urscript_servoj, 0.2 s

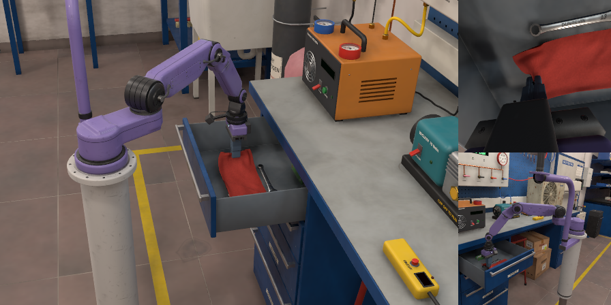R joints -28 -19 84 61 0 35 47, 438 403 60, 0 -1 -100, 0 -100 1, 3. Camera 0 -1280 1136, 20 83 -53, 97 -23 1
servoj([-0.4810, -0.3378, 1.4645, 1.0641, -0.0022, 0.6193, 0.8169])
rq_move(246)

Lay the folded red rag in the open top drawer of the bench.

servoj([-0.5188, -0.3113, 1.5495, 0.9357, -0.0006, 0.6575, 0.8277])
rq_move(255)
